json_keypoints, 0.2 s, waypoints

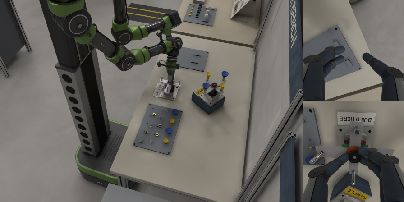R 389 173 117, 1 0 -100, -20 98 0, 19, tips 0 -18 145, 12 17 146, -12 20 147. L 246 489 120, 0 0 -100, -89 46 0, 36, tips 0 27 145, 12 -26 147, -12 -26 146. Base. Camera 709 -1020 1374, -22 61 -76, 94 35 1
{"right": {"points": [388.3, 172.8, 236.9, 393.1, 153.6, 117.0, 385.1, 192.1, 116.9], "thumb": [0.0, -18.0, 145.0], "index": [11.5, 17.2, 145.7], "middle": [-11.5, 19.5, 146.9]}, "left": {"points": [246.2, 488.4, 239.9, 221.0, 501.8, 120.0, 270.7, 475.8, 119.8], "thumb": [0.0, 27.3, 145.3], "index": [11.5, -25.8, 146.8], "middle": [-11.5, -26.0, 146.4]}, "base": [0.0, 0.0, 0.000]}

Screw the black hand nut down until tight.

{"right": {"points": [389.3, 172.2, 236.7, 392.2, 151.1, 116.7, 385.4, 193.3, 116.7], "thumb": [0.0, -20.0, 145.0], "index": [11.5, 19.2, 145.7], "middle": [-11.5, 21.6, 146.9]}, "left": {"points": [246.1, 488.2, 240.0, 221.0, 501.6, 120.1, 270.3, 475.8, 119.8], "thumb": [0.0, 27.2, 145.3], "index": [11.5, -25.9, 146.7], "middle": [-11.5, -26.1, 146.4]}, "base": [0.1, -0.1, 0.000]}
